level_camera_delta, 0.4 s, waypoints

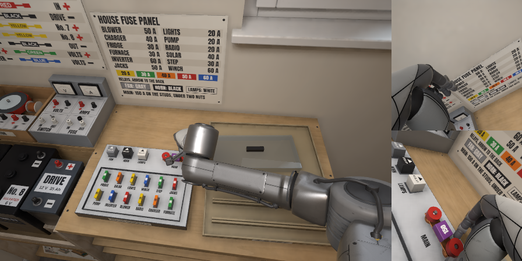R -55 649 440, 1 100 0, -39 1 92, 18, tips 15 27 134, 16 75 136, 7 47 80, -11 44 71. L -246 91 437, 0 100 0, -2 0 -100, 104, tips 9 10 133, 25 -112 135, 7 -113 135, -11 -113 131. Base. Camera 711, -2 76 65, 100 3 0

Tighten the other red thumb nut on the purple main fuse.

R501499499500497502501t500500500i500500500m500500501r500500499 L499500500 B500500500
